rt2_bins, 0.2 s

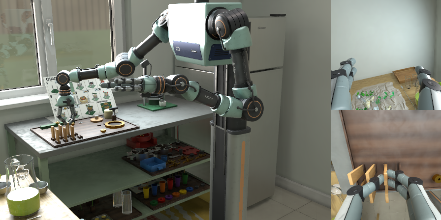R 542 -522 90, 0 0 -100, -98 -18 -1, 2, tips 0 -10 145, 12 9 146, -12 9 146. L 549 250 418, 100 -2 8, -1 -98 -18, 126, tips 0 75 145, 12 -74 147, -12 -74 147. Base. Camera 927 1384 650, -43 -86 -26, -89 45 -1

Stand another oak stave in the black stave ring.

0 128 127 145 128 128 137 255 128 128 128 128 128 128 128 128 128 128 128 128 128 128 128 0 128 128 128 128 128 128 128 128 128 128 128 128
